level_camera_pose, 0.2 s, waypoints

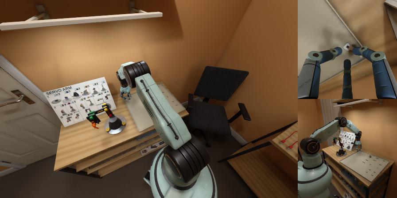R -202 692 640, 0 100 0, -75 0 66, 28, tips 0 -22 146, 19 11 147, -19 11 147. Base. Head -48 48. Camera 1553, 0 74 67, 100 0 0
R449673410500600500425500566028t500500500i500500500m500500500 B500500500 E500500

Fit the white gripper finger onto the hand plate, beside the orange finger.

R449674410500600500446500584028
